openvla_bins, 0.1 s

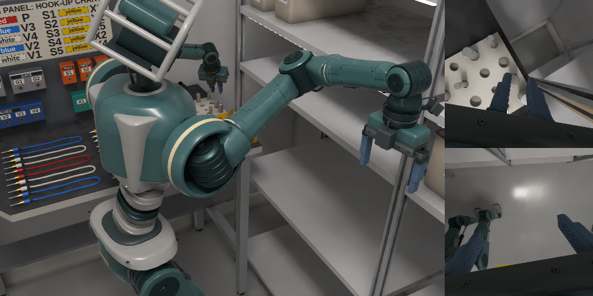R 340 50 976, 1 84 54, 59 43 -68, 110. L -23 -238 1929, 13 55 83, 96 14 -24, 23. Base. Camera 936, -1 -84 -54

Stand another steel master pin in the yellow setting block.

128 128 128 128 128 128 255 121 123 142 128 128 128 53 128 128 128
